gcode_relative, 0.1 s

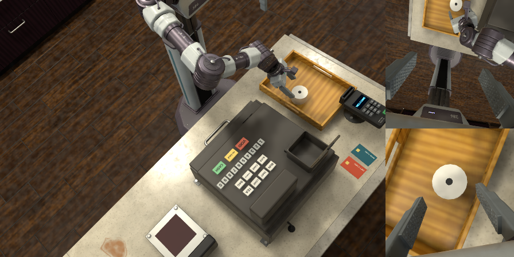R 557 32 993, 42 30 -86, 57 -82 0, 81. L 444 48 1430, 0 0 -100, 0 -100 0, 104. Camera 1054 -724 2412, -43 21 -88, 70 69 -18

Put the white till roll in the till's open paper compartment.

T1 G91 G1 X3.1 Y1.2 Z-3.0
